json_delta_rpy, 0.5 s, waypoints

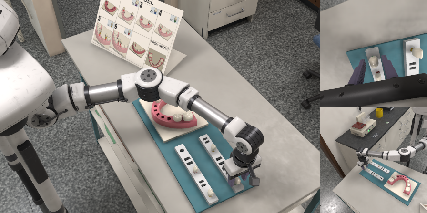R 588 -557 51, 0 0 -100, -95 32 0, 40. Base. Camera -6 -826 1121, 45 48 -76, 72 -70 -1

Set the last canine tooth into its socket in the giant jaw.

{"arm": {"position": {"x": 0.0, "y": -0.1, "z": -0.1}, "grip": 0.15}}
